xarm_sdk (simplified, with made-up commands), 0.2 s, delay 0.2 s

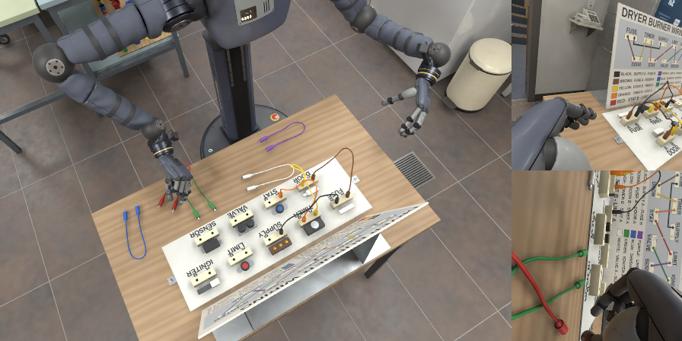R 390 -454 49, 52 -58 -63, 78 62 8, 9, tips 15 29 124, 15 64 126, 6 43 75, -10 40 66, -22 39 59. L 539 236 140, -15 -79 -59, -96 25 -9, 96, tips 15 12 123, 21 -106 124, 4 -106 125, -13 -107 122, -28 -104 102. Camera 941 -442 1131, -42 20 -89, 51 86 -4
right.set_servo_cartesian([390.2, -453.7, 49.3, 173.1, 50.5, 122.8])
right.set_gripper_position(83)
right.move_thumb(14.8, 29.3, 124.5)
right.move_index(15.4, 64.2, 125.9)
right.move_middle(6.2, 43.1, 74.6)
right.move_ring(-10.0, 40.4, 65.8)
right.move_little(-21.7, 39.4, 59.2)
left.set_servo_cartesian([538.7, 235.6, 139.5, -171.5, -53.4, -111.5])
left.set_gripper_position(850)
left.move_thumb(15.0, 12.0, 123.1)
left.move_index(21.1, -105.7, 124.2)
left.move_middle(4.0, -106.2, 125.3)
left.move_ring(-12.5, -106.9, 121.5)
left.move_little(-28.1, -104.4, 102.2)

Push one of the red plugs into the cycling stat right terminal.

right.set_servo_cartesian([385.0, -460.2, 30.5, 176.1, 52.4, 127.1])
right.set_gripper_position(81)
right.move_thumb(15.0, 29.8, 124.5)
right.move_index(15.3, 64.3, 125.9)
right.move_middle(6.0, 43.6, 74.2)
right.move_ring(-10.0, 40.4, 65.9)
right.move_little(-21.3, 39.3, 58.5)
left.set_servo_cartesian([538.7, 235.6, 139.6, -171.5, -53.4, -111.5])
